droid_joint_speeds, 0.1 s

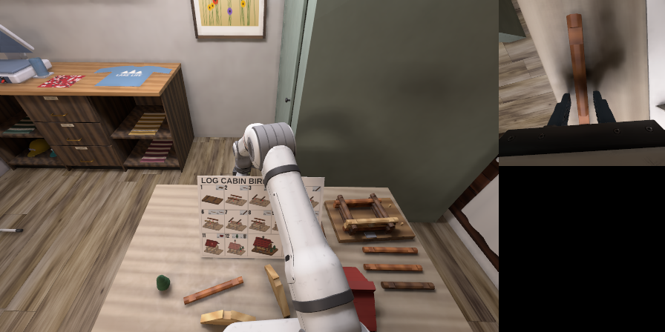R joints -11 62 72 0 47 115, 712 124 30, 0 0 -100, -97 24 0, 36. Torso joints 615. Base. Head -4 42. Camera 8 145 793, 75 -5 -66, -6 -100 0

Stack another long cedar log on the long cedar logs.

[0.00, 0.08, -0.07, 0.00, -0.01, 0.00, 0.67, 0.000, 0.000, 0.000, 0.00, 0.00, 0.00]
